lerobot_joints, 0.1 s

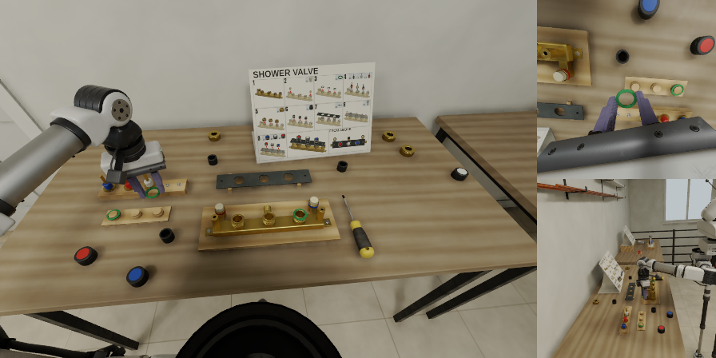R joints -86 99 81 108 79 95 139, 644 240 130, 0 1 -100, -29 96 1, 33. Torso joints 591. Base. Head -6 47. Camera 249 -8 562, 68 -7 -73, -10 -100 0
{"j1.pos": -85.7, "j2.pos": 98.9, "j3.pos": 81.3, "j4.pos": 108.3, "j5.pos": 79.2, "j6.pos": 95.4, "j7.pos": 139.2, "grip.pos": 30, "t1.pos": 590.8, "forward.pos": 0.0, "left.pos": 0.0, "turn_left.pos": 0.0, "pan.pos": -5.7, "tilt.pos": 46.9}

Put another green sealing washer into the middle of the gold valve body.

{"j1.pos": -84.2, "j2.pos": 99.4, "j3.pos": 80.5, "j4.pos": 115.0, "j5.pos": 77.5, "j6.pos": 94.6, "j7.pos": 130.9, "grip.pos": 26, "t1.pos": 590.8, "forward.pos": 0.1, "left.pos": 0.0, "turn_left.pos": 0.0, "pan.pos": -5.7, "tilt.pos": 46.9}
